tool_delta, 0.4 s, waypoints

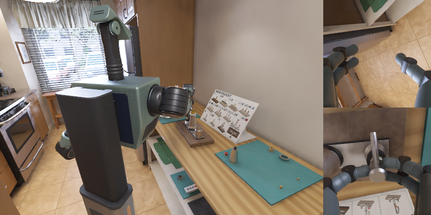R 184 537 1139, 0 100 5, -19 -5 98, 15, tips 0 -18 129, 12 14 130, -12 15 130. L -314 651 1125, 17 72 68, -22 70 -68, 60, tips 0 39 145, 12 -38 147, -12 -38 146. Base. Camera 1498, -2 37 93, 100 5 0

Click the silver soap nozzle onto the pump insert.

R500499504501500500503t500498500i500502500m500502500 L500500501500500500500t500500500i500500500m500500500 B500500500
